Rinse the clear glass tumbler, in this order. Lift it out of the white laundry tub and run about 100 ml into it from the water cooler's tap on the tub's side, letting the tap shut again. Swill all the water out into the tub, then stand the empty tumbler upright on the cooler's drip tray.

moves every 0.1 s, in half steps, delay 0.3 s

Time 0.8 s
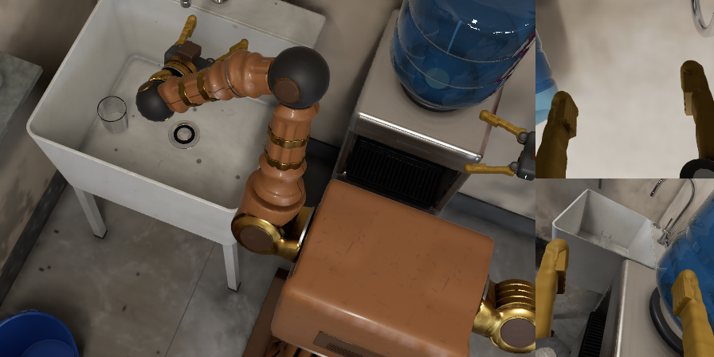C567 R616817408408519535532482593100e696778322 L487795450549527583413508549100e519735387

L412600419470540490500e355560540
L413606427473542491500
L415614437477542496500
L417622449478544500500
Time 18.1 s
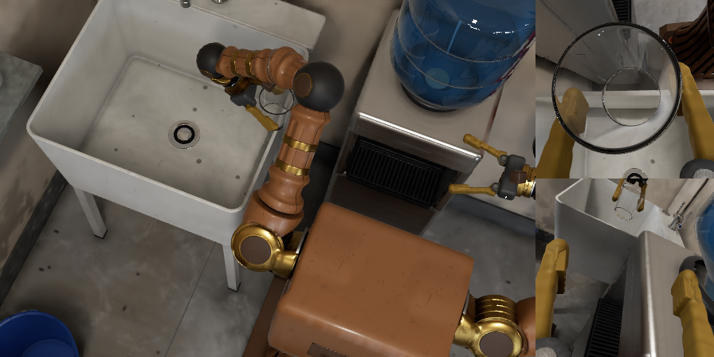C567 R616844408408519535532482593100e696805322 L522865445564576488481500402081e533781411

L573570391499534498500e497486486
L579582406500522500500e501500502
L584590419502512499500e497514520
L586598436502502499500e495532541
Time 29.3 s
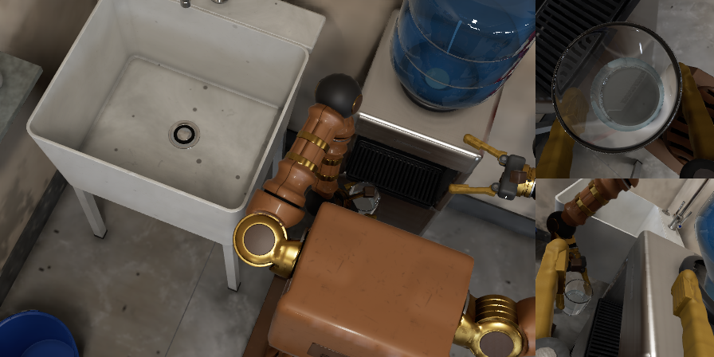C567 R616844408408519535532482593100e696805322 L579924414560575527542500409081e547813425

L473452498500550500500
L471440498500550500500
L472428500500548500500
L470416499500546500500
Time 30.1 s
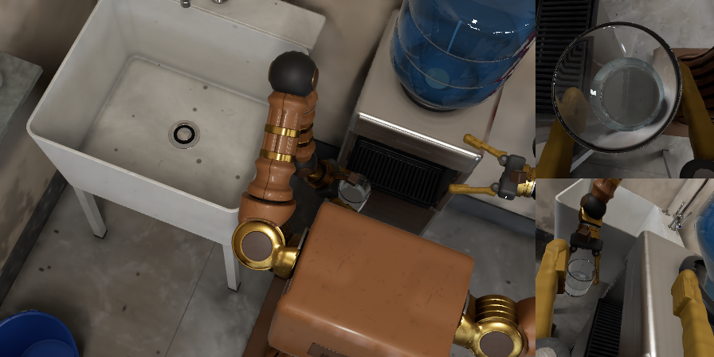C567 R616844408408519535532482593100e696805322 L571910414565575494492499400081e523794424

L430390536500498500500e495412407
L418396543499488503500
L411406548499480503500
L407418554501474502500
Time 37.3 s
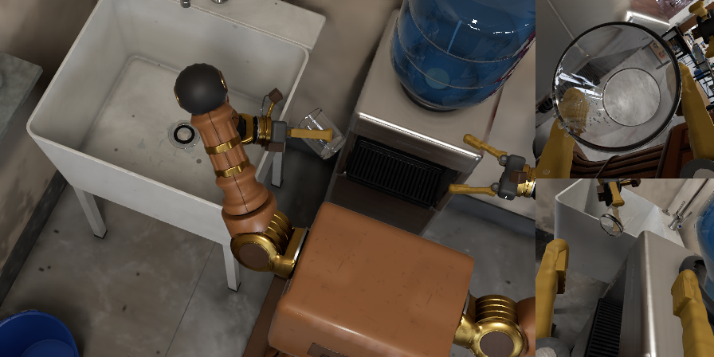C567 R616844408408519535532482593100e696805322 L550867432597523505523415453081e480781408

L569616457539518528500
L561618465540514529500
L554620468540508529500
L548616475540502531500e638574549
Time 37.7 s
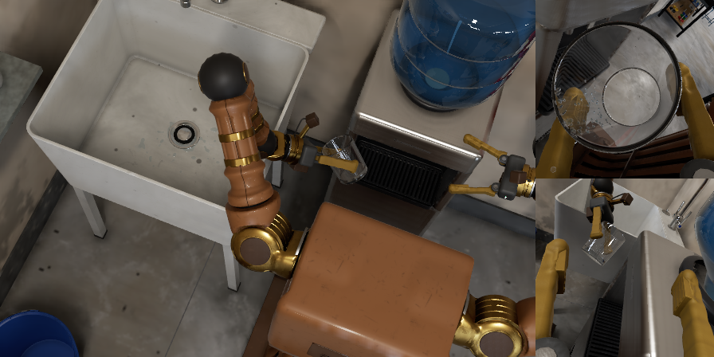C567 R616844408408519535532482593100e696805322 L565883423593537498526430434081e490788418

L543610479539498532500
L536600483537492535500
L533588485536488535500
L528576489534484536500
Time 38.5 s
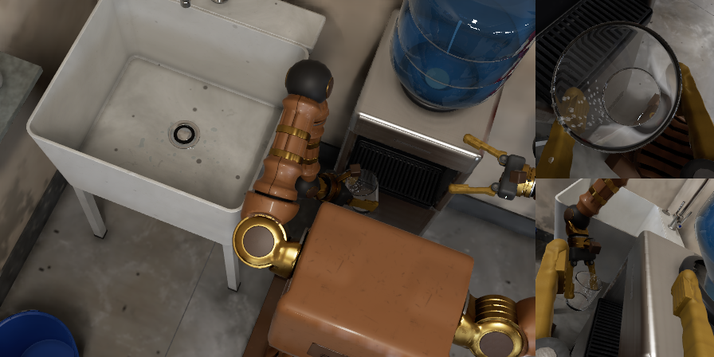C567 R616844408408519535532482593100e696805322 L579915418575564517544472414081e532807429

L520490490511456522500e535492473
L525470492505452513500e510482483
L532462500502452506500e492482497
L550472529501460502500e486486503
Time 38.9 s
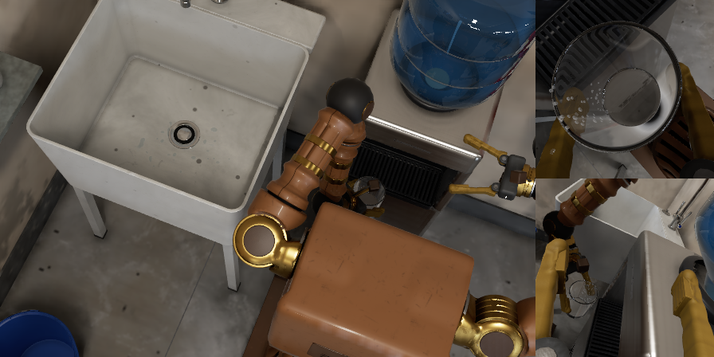C567 R616844408408519535532482593100e696805322 L583921417554574539562496421081e552810420

L565490560500470500500e486496508
L570508580
L565516582499492498500
L552520572
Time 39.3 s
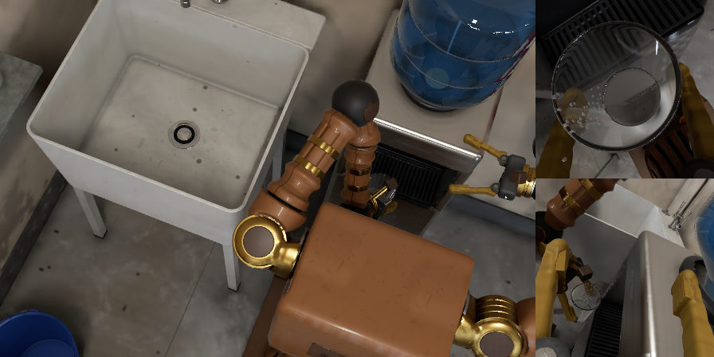C567 R616844408408519535532482593100e696805322 L589916419540576552579500439080e554807418

L541520561
L532520548
L526518537
L519514527
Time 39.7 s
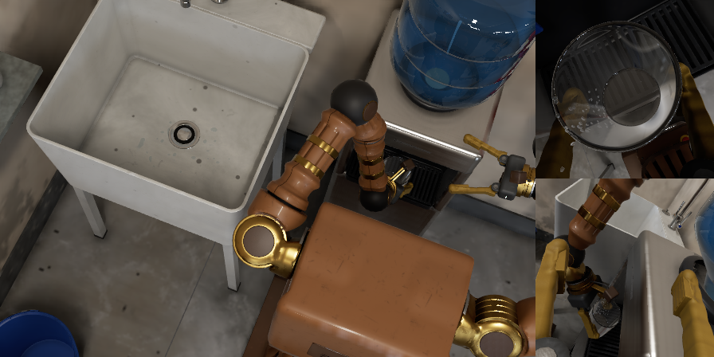C567 R616844408408519535532482593100e696805322 L599919432537576554583500444080e554808418

L514512520
L509506512
hold
L500502500
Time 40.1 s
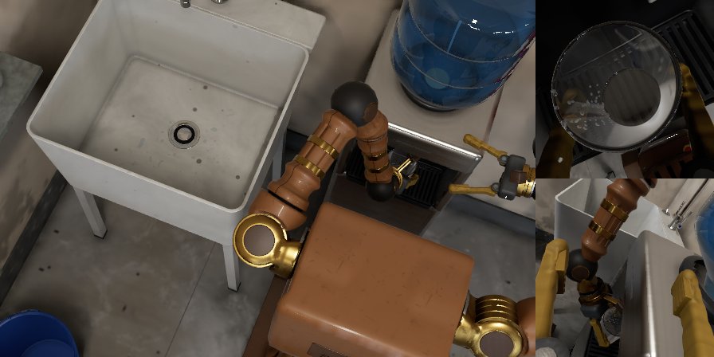C567 R616844408408519535532482593100e696805322 L603923438537576554582500443080e555811419

hold
hold
L499504498498500501520
hold
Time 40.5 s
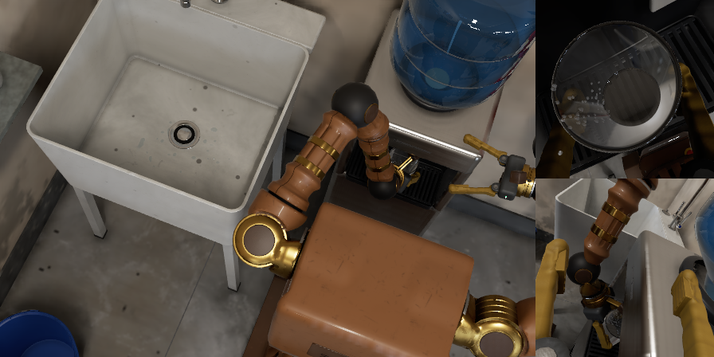C567 R616844408408519535532482593100e696805322 L604923440537575554582500443080e555811419

hold
hold
L491496488
L480492476
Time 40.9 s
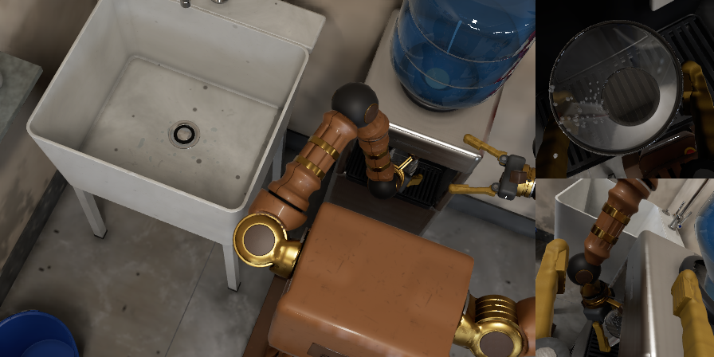C567 R616844408408519535532482593100e696805322 L604923440537576554582500443098e555812419

L467484455
L455476436
L447470422
L445464414
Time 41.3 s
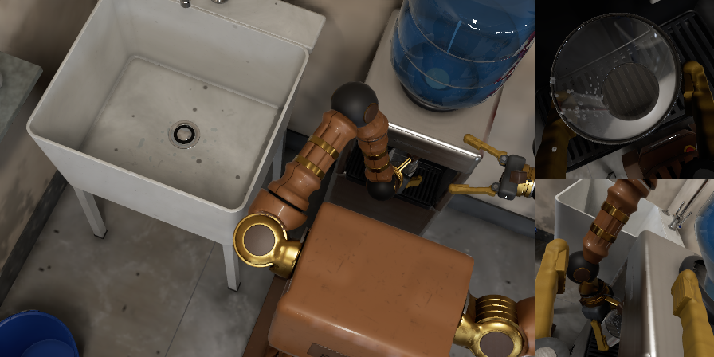C567 R616844408408519535532482593100e696805322 L603923438537576554582500443100e555811419

L445458414
L447458420e491478495
L454460432
L462468446
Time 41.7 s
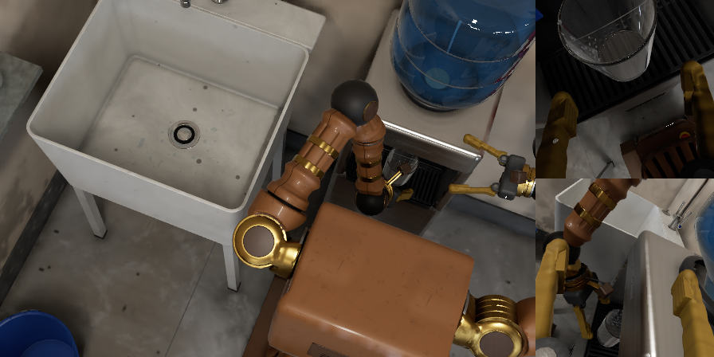C567 R616844408408519535532482593100e696805322 L595918426537576554582500443100e554808418

L474478463
L485488478
hold
hold
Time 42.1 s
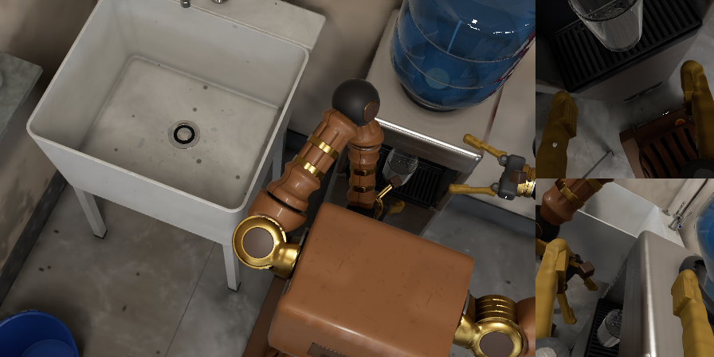C567 R616844408408519535532482593100e696805322 L588912417537576554582500443100e554803416

hold
hold
hold
hold
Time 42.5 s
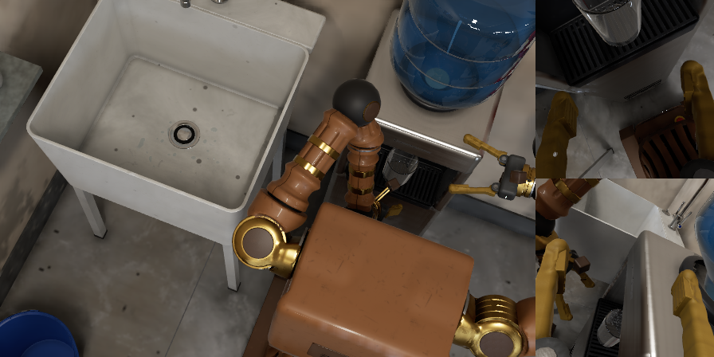C567 R616844408408519535532482593100e696805322 L587911414537576554582500443100e554803416

hold
hold
hold
hold
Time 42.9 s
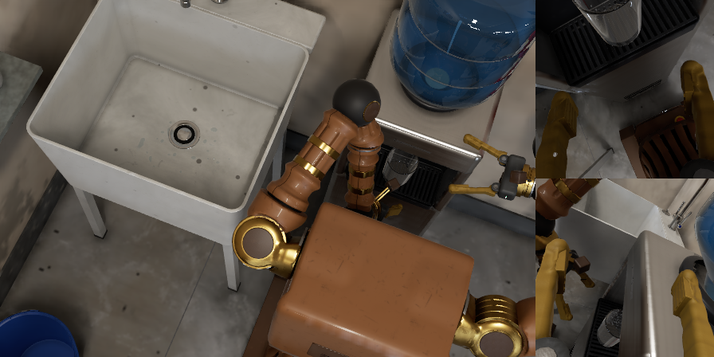C567 R616844408408519535532482593100e696805322 L587911414537576554582500443100e554803416

hold
hold
hold
hold
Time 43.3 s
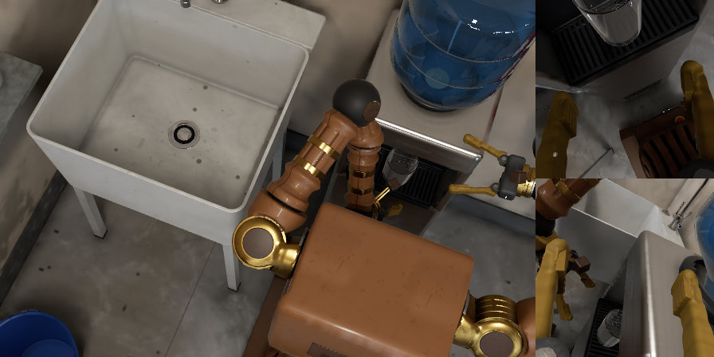C567 R616844408408519535532482593100e696805322 L587911414537576554582500443100e554803416

hold
hold
hold
hold
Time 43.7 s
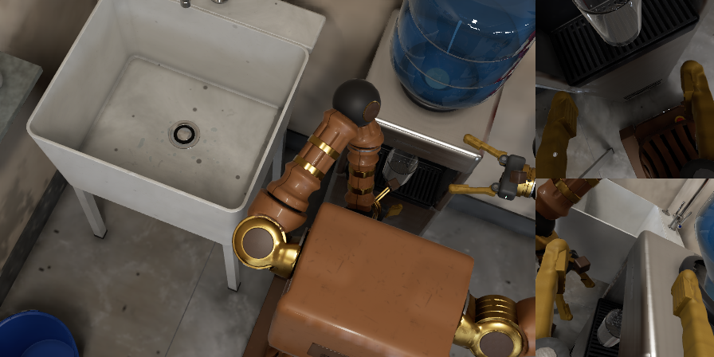C567 R616844408408519535532482593100e696805322 L587911414537576554582500443100e554803416

done
